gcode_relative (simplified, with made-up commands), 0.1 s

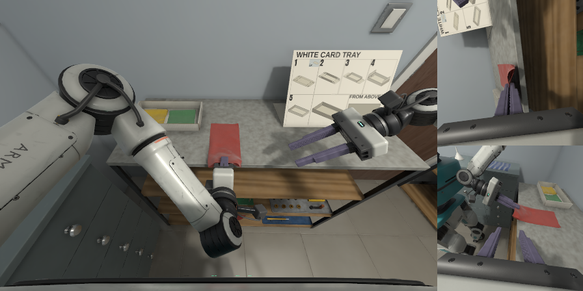R 417 -226 1009, 1 79 -61, 100 -1 -1, 50. L 444 -20 934, 91 -6 -40, -41 0 -91, 2. Base. Head 0 49. Camera 148 0 1350, 66 0 -75, 0 -100 0

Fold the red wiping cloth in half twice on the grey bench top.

T2 G91 G1 X0.8 Y0.5 Z10.2 A0.4 B3.1 C-0.2 S0.2
